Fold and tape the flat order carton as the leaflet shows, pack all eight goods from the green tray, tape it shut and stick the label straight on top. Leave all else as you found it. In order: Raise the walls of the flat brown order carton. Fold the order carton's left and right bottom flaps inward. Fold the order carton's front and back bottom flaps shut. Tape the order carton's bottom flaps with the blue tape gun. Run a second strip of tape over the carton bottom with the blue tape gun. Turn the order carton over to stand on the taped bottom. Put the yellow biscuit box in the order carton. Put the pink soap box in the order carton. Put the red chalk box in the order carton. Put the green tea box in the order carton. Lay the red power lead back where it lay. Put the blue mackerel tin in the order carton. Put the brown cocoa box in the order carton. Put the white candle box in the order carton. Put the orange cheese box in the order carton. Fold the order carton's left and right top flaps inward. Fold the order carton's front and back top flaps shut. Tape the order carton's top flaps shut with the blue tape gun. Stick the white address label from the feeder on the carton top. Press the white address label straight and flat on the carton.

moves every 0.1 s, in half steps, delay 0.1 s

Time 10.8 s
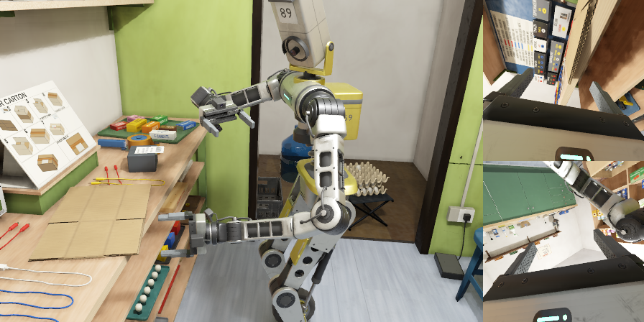C523 R489591525548517414588488547110e471603639 L437661494401500487500600500110e553633477

R413548482486556420500e544576528
R408564496488556421500
R406584511489556422500
R410602524491558423500
R417618540493558424500
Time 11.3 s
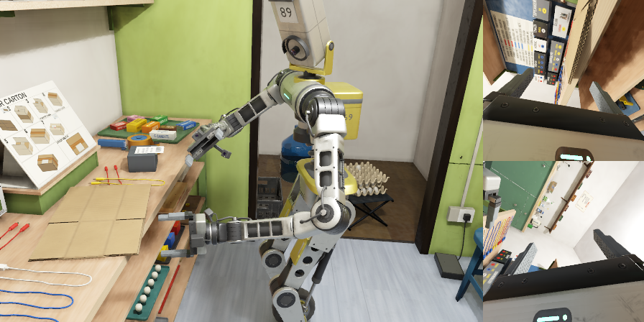C523 R462611524491487401564423504110e487627647 L437661494401500487500600500110e553633477

R430628554492558431500e561554526 L500500500
R443626564493558443500e559546525
R454606568496558459500
R462586570497556473500e548530514
R473568572495554481500e543526509
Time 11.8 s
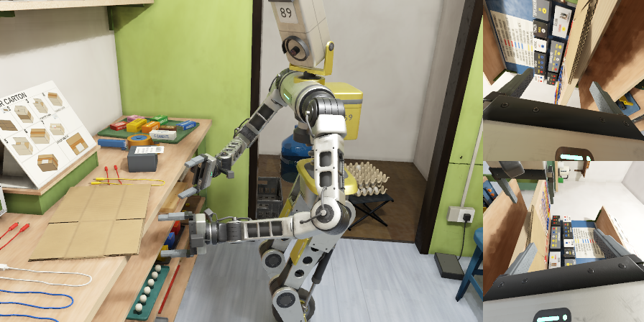C523 R448640540441497419520403489110e501638653 L437661494401500487500600500110e553633477

R482556575492550486500e542522508
R489546575493546489500e541518505
R498538572493544492500e537516503
R504532569491542495500
R510528566490538497500e533514503
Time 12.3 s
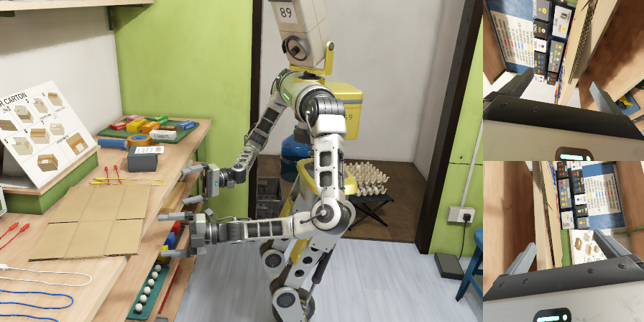C523 R445655562410501456503400492110e515645655 L437661494401500487500600500110e553633477

R512522563492534498500
R514518556494530499500e524508502
R514514547494526499500
R514512540496520500500
R514508531496516500500e515504502
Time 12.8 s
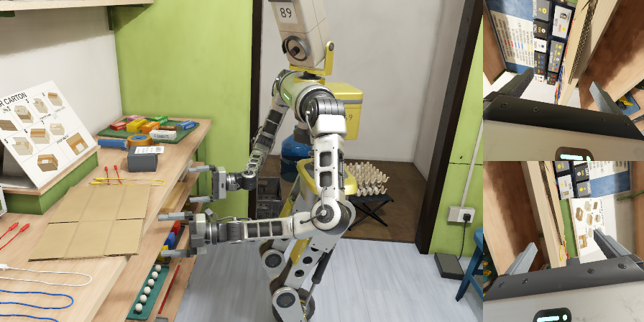C523 R449659575402501479500400498110e520647656 L437661494401500487500600500110e553633477

R511506525497512501500
R507504516497508501500
R502502508
R501500503500502500500
hold
